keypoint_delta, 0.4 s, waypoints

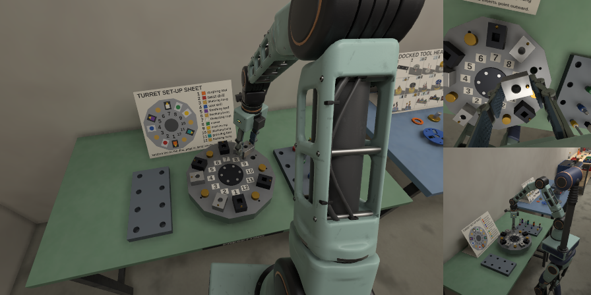R 91 574 501, 0 100 -1, 78 0 62, 52. Base. Camera 723, 0 76 65, 100 0 0

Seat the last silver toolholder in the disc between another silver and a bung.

R541521526511501507489500497 B500500500
